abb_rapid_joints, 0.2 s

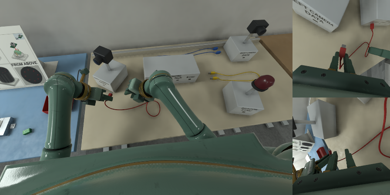R joints 13 3 -35 116 51 -99 93, 399 33 115, 34 55 -76, -24 -73 -64, 24. L joints 10 9 -7 117 81 -126 46, 403 139 90, 18 -47 -86, -38 -84 38, 16. Torso joints 377. Base. Camera 117 -8 595, 47 -6 -88, -12 -99 0
T_ROB_R: MoveAbsJ [13.2,3.1,-34.6,116.3,51.5,-98.7,92.8], vmax, fine, tool0;
T_ROB_R: g_MoveTo 23.9;
T_ROB_L: MoveAbsJ [9.8,8.9,-7.3,116.8,81.0,-126.3,45.9], vmax, fine, tool0;
T_ROB_L: g_MoveTo 15.9;
Set_torso [376.9];
Set_base [0.0,0.0,0.0];

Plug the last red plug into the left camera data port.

T_ROB_R: MoveAbsJ [12.2,0.5,-36.7,115.6,45.3,-101.3,97.4], vmax, fine, tool0;
T_ROB_L: MoveAbsJ [11.0,10.2,-7.8,116.7,78.8,-128.0,43.1], vmax, fine, tool0;
T_ROB_L: g_MoveTo 0.0;
